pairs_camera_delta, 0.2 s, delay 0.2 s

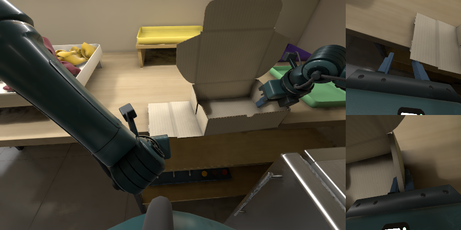R 304 -39 518, -7 32 94, 99 -10 11, 9. L -75 77 426, -12 3 99, 99 -11 12, 50. Base. Head -4 42. Camera 340, 0 -74 -67

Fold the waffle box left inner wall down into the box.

R: position x=-1 y=+2 z=+2 rotation rx=+0.4 ry=-0.3 rz=-0.2 grip=-5 | L: position x=+0 y=-18 z=-13 rotation rx=+0.2 ry=+0.6 rz=-1.0 grip=-1 | base forward=+0 left=+0 turn_left=+0.0
